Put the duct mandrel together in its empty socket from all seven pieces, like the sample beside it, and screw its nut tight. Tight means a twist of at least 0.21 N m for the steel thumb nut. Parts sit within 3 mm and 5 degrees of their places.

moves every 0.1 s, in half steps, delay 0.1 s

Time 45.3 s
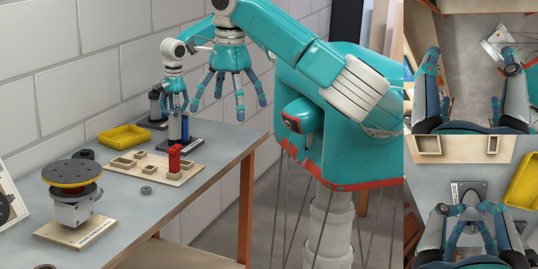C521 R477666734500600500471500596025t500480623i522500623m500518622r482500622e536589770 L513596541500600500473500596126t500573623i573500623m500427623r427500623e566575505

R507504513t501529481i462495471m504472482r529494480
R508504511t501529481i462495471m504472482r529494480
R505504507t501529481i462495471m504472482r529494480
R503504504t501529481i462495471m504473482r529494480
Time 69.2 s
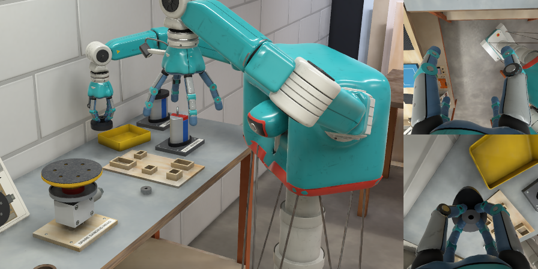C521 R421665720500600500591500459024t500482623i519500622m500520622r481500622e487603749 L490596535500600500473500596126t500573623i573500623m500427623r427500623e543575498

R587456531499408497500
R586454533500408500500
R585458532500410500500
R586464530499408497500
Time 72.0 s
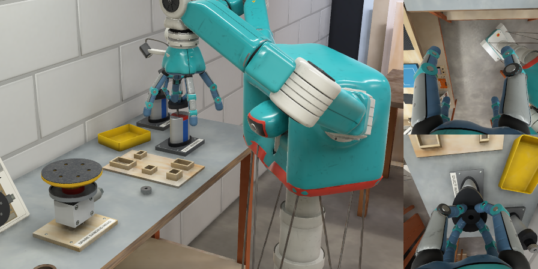C521 R480657741500600500478500597024t500482623i519500622m500520622r481500622e543575764 L490596535500600500473500596126t500573623i573500623m500427623r427500623e543575498

R501512498
R501512498500498500500
R500512500
R500514500
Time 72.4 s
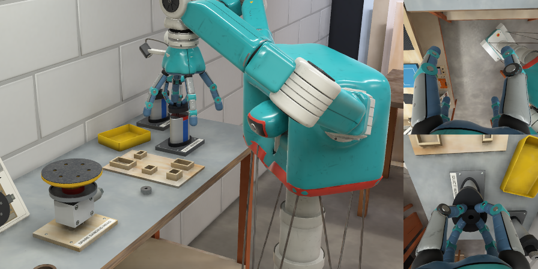C521 R480660741501600499475501597024t500482623i519500622m500520622r481500622e542576764 L490596535500600500473500596126t500573623i573500623m500427623r427500623e543575498

R502518501
R502516501
R500512500
R500510500
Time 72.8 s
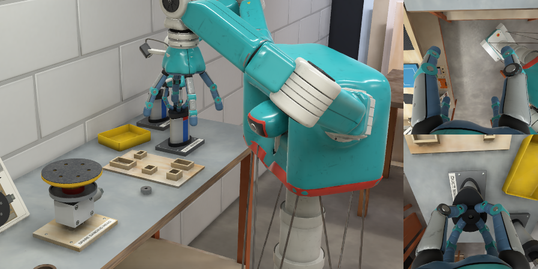C521 R480664741501600499474501597024t500482623i519500622m500520622r481500622e540576765 L490596535500600500473500596126t500573623i573500623m500427623r427500623e543575498

R500508500
hold
R502498501
hold
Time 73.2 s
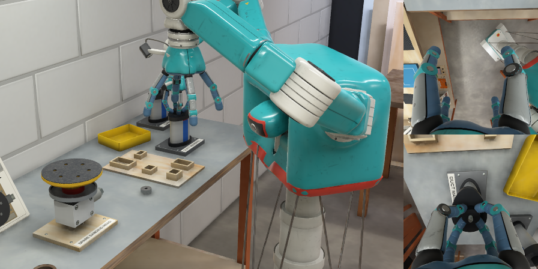C521 R480667741501600499475501597024t500482623i519500622m500520622r481500622e538577765 L490596535500600500473500596126t500573623i573500623m500427623r427500623e543575498

hold
R500496500
hold
hold
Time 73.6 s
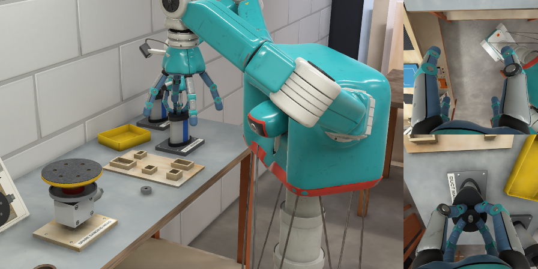C521 R480667741501600499475501597024t500482623i519500622m500520622r481500622e538577765 L490596535500600500473500596126t500573623i573500623m500427623r427500623e543575498

Rt500515493i480500490m500479489r521500489
R500494500t500501500i499500500m500499500r501500500
R500492500t500499500i501500500m500501500r499500500
R500490500t500498500i502500500m500502500r498500500
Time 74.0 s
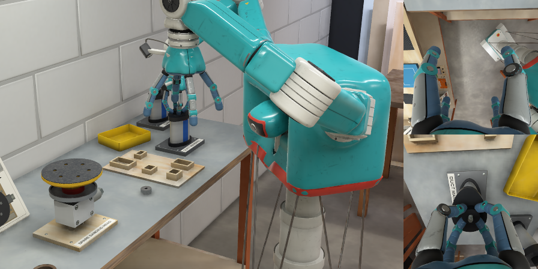C521 R480667741501600499475501597026t500481623i519500623m500520623r480500623e538577765 L490596535500600500473500596126t500573623i573500623m500427623r427500623e543575498

R502474501t500497499i503500499m500503499r497500499
R502454496t500492499i508500499m500507499r493500499
R498434479502494501500t500490499i509500500m500508500r491500500
R492428453502486501500t500492500r493500501
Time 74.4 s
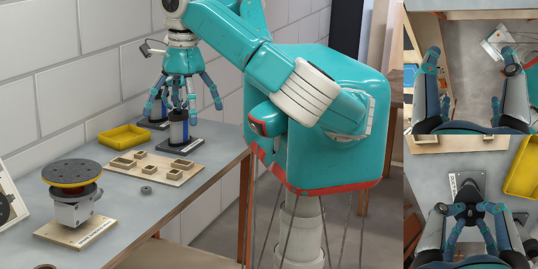C521 R480662741501600499475501597034t500477623i523500622m500524622r476500622e541576764 L490596535500600500473500596126t500573623i573500623m500427623r427500623e543575498

R485452420500478500500i504500501
R476482393500472500500
R473496385500470500500
R474498383500468500500
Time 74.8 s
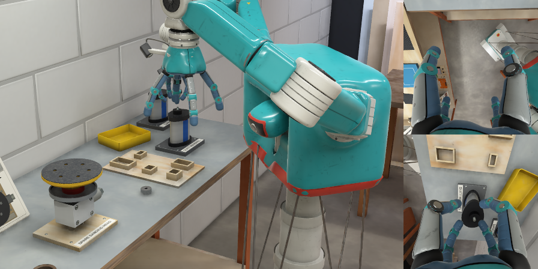C521 R476652724500600500460500591048t500469623i530500623m500530623r470500623e533578765 L490596535500600500473500596126t500573623i573500623m500427623r427500623e543575498

R475496382500468500500
R475496382499468502500e375548463
R473496383497468501500e378542444
R474496381500466500500e379542429
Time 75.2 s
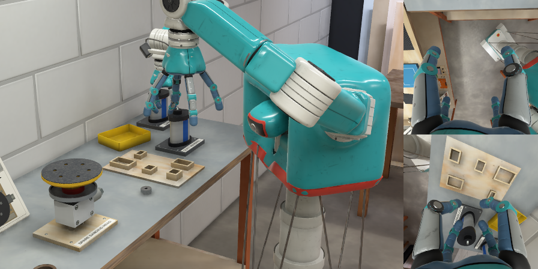C521 R470652698500600501439499579048t500469623i530500623m500530623r470500623e507590761 L490596535500600500473500596126t500573623i573500623m500427623r427500623e543575498

R477498383500468500500e390538417
R478498381500468500500e400534406
R476502384500468500500e415528402
R479512392497470501500e433528403
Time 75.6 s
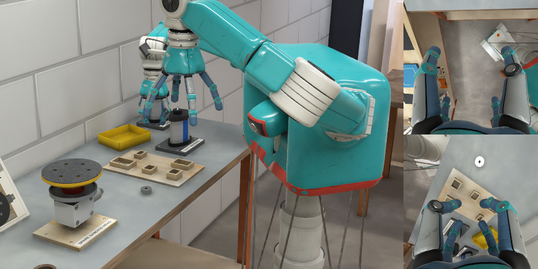C521 R464652672500600501421500561048t500469623i530500623m500530623r470500623e482598742 L490596535500600500473500596126t500573623i573500623m500427623r427500623e543575498

R484538413497476501500e453534422
R489562438499482502500
R494576468499490502500
R499580488
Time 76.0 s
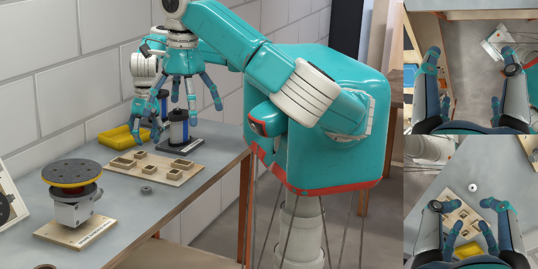C521 R460661652500600501411500545048t500469623i530500623m500530623r470500623e470606724 L490596535500600500473500596126t500573623i573500623m500427623r427500623e543576498

R503584499
R502580501500500500500
R502566501
R504546500
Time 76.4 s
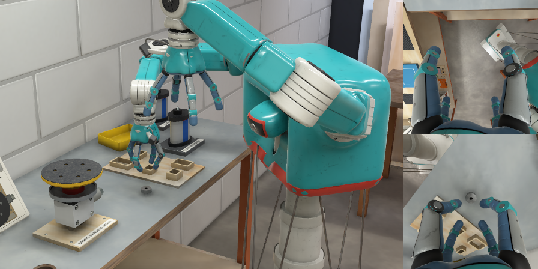C521 R460679651500600500410500544048t500469623i530500623m500530623r470500623e470616722 L490596535500600500473500596126t500573623i573500623m500427623r427500623e543575498

R504524502
hold
hold
hold
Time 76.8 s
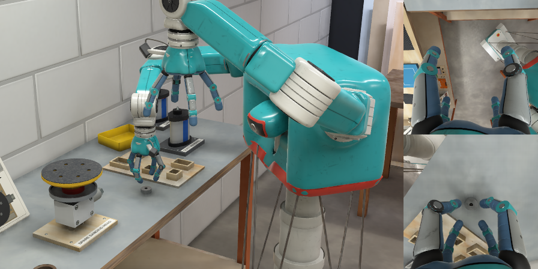C521 R460686651500600500410500544048t500469623i530500623m500530623r470500623e470620722 L490596535500600500473500596126t500573623i573500623m500427623r427500623e543575498

hold
hold
hold
hold
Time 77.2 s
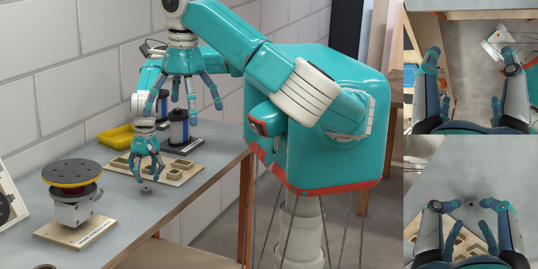C521 R460686651500600500410500544048t500469623i530500623m500530623r470500623e470620722 L490596535500600500473500596126t500573623i573500623m500427623r427500623e543575498

hold
R502508501
R502524501
R500532500
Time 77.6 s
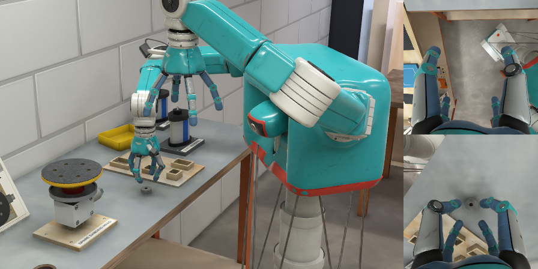C521 R460687651500600500410500544048t500469623i530500623m500530623r470500623e470620722 L490596535500600500473500596126t500573623i573500623m500427623r427500623e543575498

R500532500
R502528501
R502522501
hold
